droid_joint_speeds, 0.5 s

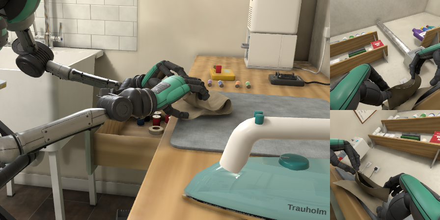R joints 30 14 -47 94 -165 10 -169, 551 129 213, 56 57 -60, 42 42 80, 41, tips 15 21 123, 21 77 126, 4 77 125, -13 77 122, -28 79 110. L joints -8 39 -3 101 8 38 31, 514 260 231, 86 -45 -22, -20 11 -97, 0, tips 14 -35 125, 17 -49 125, 4 -48 125, -13 -47 121, -28 -49 109. Torso joints 244. Camera 607 -720 471, -13 94 -31, 99 15 3

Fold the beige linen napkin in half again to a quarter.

[-0.06, 0.10, 0.14, 0.31, 0.09, 0.48, -0.06, 0.42, -0.001, -0.009, 0.001, 0.000, 0.000, 0.000, 0.000, 0.000, 0.000, 0.000, 0.000, 0.000, 0.000, 0.000, 0.000, 0.00, 0.00, 0.00, 0.00, 0.00, 0.00, 0.00, 1.00, 0.000, 0.000, 0.000, 0.000, 0.000, 0.000, 0.000, 0.000, 0.000, 0.000, 0.000, 0.000, 0.000, 0.000, 0.000, 0.000]
